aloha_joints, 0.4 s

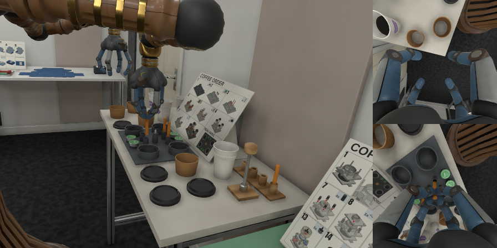R joints 32 86 -99 123 82 -85 -13, 514 -26 140, 0 0 -100, -25 97 0, 7, tips 0 -13 177, 13 0 177, 0 13 177, -13 0 177. L joints 89 74 -80 126 83 -106 94, 483 480 217, 0 0 -100, -51 -86 0, 96, tips 0 58 179, 58 0 179, 0 -57 179, -57 0 179. Torso joints 404. Base. Camera 222 -972 453, 41 85 -33, 91 -41 9
[1.552, 1.298, -1.405, 2.205, 1.442, -1.858, 1.649, 0.49, 0.000, 0.058, 0.179, 0.058, 0.000, 0.179, 0.000, -0.057, 0.179, -0.057, 0.000, 0.179, 0.550, 1.508, -1.721, 2.140, 1.437, -1.479, -0.226, 0.03, 0.000, -0.013, 0.177, 0.013, 0.000, 0.177, 0.000, 0.013, 0.177, -0.013, 0.000, 0.177, 0.404, 0.000, 0.000, 0.000]

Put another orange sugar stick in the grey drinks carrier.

[1.552, 1.298, -1.405, 2.204, 1.442, -1.857, 1.647, 0.49, 0.000, 0.058, 0.178, 0.058, 0.000, 0.179, 0.000, -0.057, 0.179, -0.057, 0.000, 0.179, 0.554, 1.503, -1.725, 2.140, 1.430, -1.475, -0.229, 0.00, 0.000, -0.004, 0.172, -0.002, 0.000, 0.168, 0.000, -0.001, 0.169, 0.001, 0.000, 0.168, 0.404, 0.000, 0.000, 0.000]
